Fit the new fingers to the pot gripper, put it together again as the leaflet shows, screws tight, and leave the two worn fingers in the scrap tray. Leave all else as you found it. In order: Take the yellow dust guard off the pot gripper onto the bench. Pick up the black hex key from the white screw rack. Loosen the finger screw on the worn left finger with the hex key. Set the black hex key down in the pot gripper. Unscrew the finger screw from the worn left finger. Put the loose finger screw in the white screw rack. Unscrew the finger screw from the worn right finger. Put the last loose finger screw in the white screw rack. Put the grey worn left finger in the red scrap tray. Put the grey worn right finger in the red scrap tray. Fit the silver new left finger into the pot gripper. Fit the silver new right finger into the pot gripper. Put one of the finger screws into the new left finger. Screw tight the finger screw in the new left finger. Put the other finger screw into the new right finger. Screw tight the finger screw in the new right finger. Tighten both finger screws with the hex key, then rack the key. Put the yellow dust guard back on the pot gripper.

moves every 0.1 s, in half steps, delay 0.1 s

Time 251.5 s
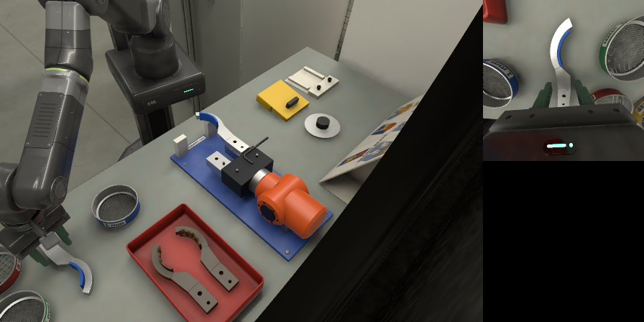C549 R408674336500600500444500417046e429568413

R499502502
R499506502
R499510502
R499514504
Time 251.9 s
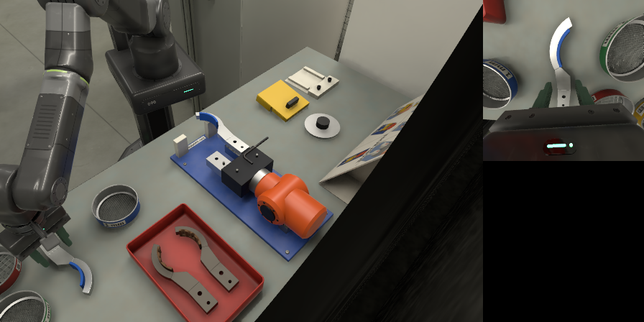C549 R407675336500600500444500417046e429569413

R499516504
R499518502
R499516502
R499512502
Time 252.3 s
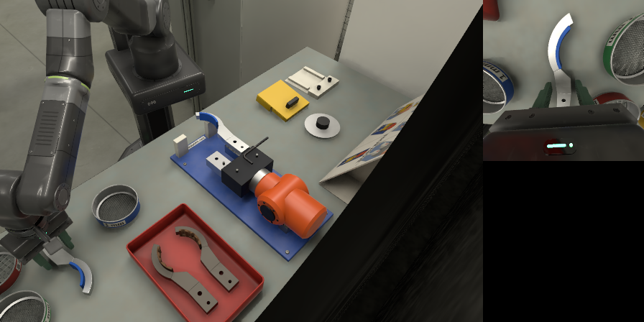C549 R407679336500600500444500417046e429570412

R499508504
R499506504
hold
R501500502
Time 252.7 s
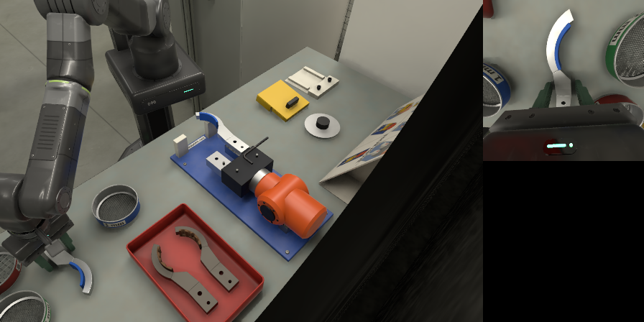C549 R407681337500600500444500417046e429572411

hold
hold
R501498502500500500492
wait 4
R499496502500500500492
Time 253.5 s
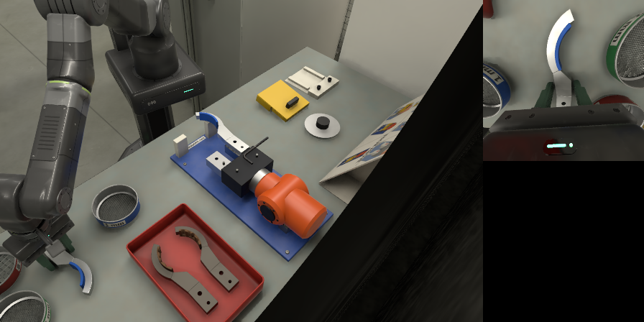C549 R407681337500600500444500417038e429572411

hold
R499498502498500499492
hold
hold
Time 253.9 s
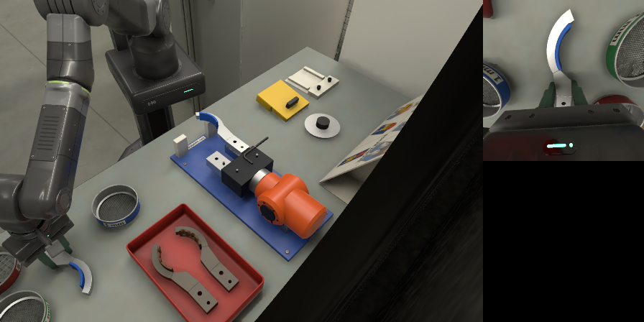C549 R407681337500600500444500417030e429572411

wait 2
R501484502
R501468502
R501450502
R501438502500498500500
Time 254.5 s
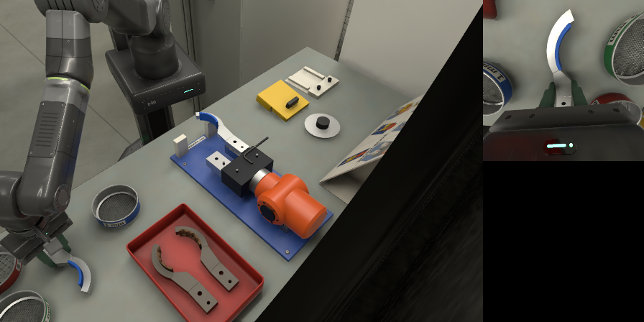C549 R407679337500600499444500417030e429570412

R503430503500488500500
R505426506500478500500
R511434512500470500500
R520448518500464500500
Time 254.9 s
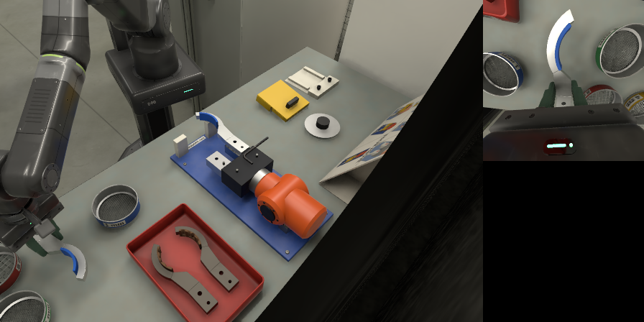C549 R407665337500600499451500413030e429563417

R529464528499458502500
R538476534500454500500
R543482538500452500500
R545484539500450500500
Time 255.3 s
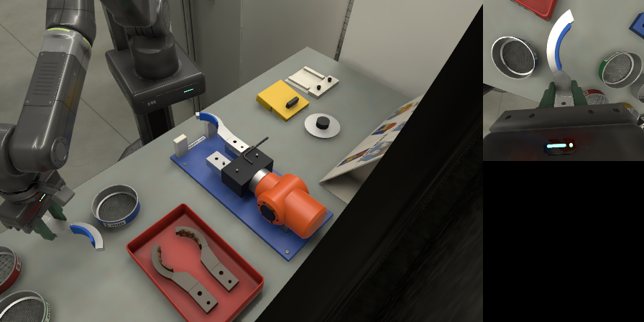C549 R413657342500600499480499402030e433556423

R545484539500450500500
R545484539502452501500
R543484538502452501500
R543484538500452500500
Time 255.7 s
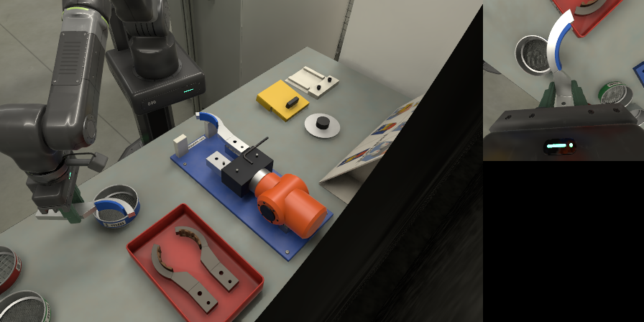C549 R423654350500600499517500401030e437549429

R543484538500452500500
R545484539500450500500
R545484539501450498500
R543486538501452498500
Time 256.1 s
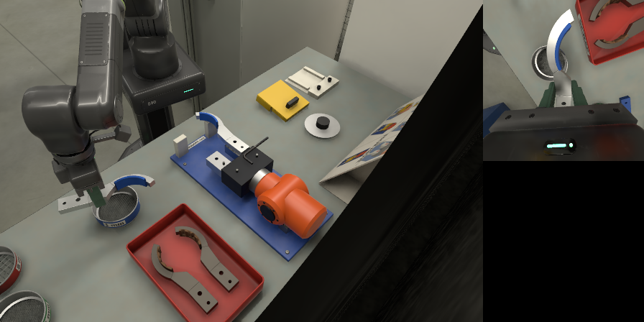C549 R432651357499600499551500414030e442544436

R542488540500452500500
R544492540500450500500
R546496541500452500500
R546500541500452500500
